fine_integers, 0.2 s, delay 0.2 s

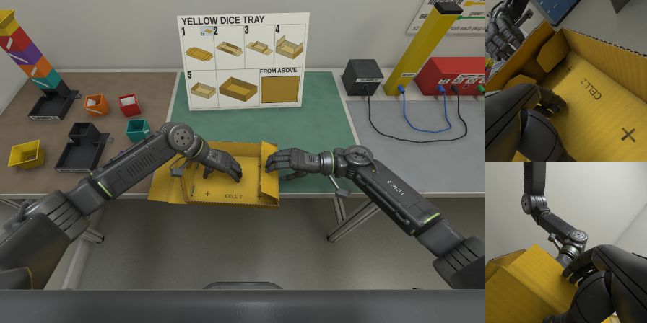R 432 -94 876, 5 70 -71, 4 71 71, 53, tips 13 7 105, 17 72 105, 3 72 106, -11 73 102, -23 74 92. L 454 62 813, 1 -2 -100, 10 100 -2, 81, tips 13 11 103, 18 -89 104, 3 -90 105, -11 -90 102, -24 -88 86. Base. Head 0 57. Camera 121 -1 1426, 54 0 -84, 0 -100 0
43154,-9421,87622,891,28789,11895,5313,1255,655,10451,1742,7212,10500,294,7242,10566,-1065,7277,10222,-2269,7411,9166,45357,6192,81337,1526,31291,-279,8060,1297,1125,10277,1772,-8901,10388,333,-8973,10499,-1052,-9001,10214,-2365,-8788,8574,0,0,0,-9,10015

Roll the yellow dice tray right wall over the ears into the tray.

43574,-8863,86338,1020,30207,7772,4280,1255,1563,10451,1739,6708,10557,290,6949,10569,-1062,7013,10222,-2272,7135,9167,45327,6306,80850,1533,31342,37,8008,1288,1069,10291,1768,-8979,10365,341,-8583,10639,-1055,-9012,10210,-2368,-8788,8574,6,-3,-1,5,10009
